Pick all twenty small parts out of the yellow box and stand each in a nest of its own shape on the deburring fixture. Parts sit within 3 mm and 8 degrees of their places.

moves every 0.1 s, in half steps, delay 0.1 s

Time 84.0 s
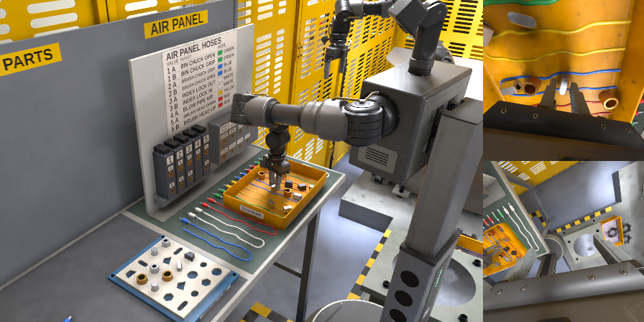C530 R605646700500600500571500571110e659566673 L535729597500600500440500580026e503628555

hold
L502500499500500500474
hold
hold
hold
hold
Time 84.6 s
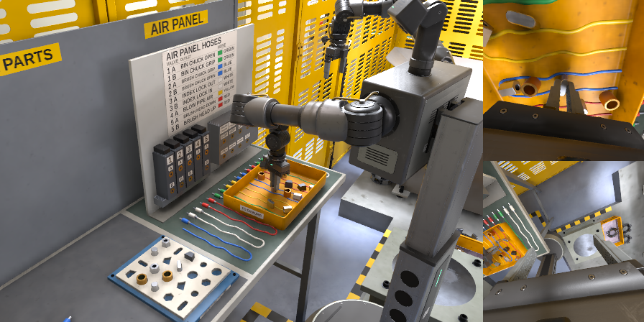C530 R605646700500600500571500571110e659566673 L535730597500600500440500580012e504629556

hold
L500496500
L500486500
L497470499
L487448486500498500500
L475430470500496500500
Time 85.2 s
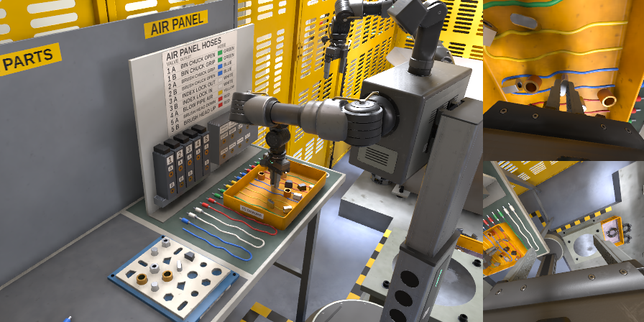C530 R605646700500600500571500571110e659566673 L535726597500600500440500580012e503627555

L455428448500494500500e457444443
L440442429500492500500e450448422
L427466417499492498500e448464405
L422486411499492498500e452480399
L422494411500492500500
